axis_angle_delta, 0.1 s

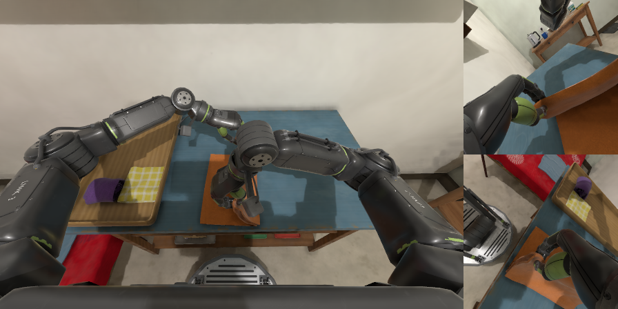R 286 -12 876, 0 -35 -94, 2 94 -35, 3, tips 16 41 122, 23 60 125, 7 58 125, -10 43 56, -22 42 51. L 507 -20 878, 0 -35 -94, 3 94 -35, 3, tips 17 -42 122, 23 -61 125, 7 -59 125, -10 -43 56, -22 -42 51. Base. Head 0 51. Camera 99 1 1319, 62 0 -78, 0 -100 0

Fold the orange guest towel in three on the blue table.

right position: 0.1 2.1 -1.1; rotation: -0.99 -0.09 -0.12 2.7; gripper: 0.0; thumb: 0.1 1.4 -0.5; index: -0.1 -0.8 -0.3; middle: -0.1 -0.7 -0.3; ring: 0.0 0.0 0.0; little: 0.1 -0.1 0.1
left position: 0.2 2.0 -1.2; rotation: -1.00 0.00 -0.09 3.1; gripper: 0.0; thumb: 0.0 -1.2 -0.5; index: -0.1 1.0 -0.3; middle: -0.1 0.8 -0.4; ring: 0.0 0.0 0.0; little: 0.1 0.1 0.0
base: 0.0 0.0 0.0
head: 0.0 -0.1
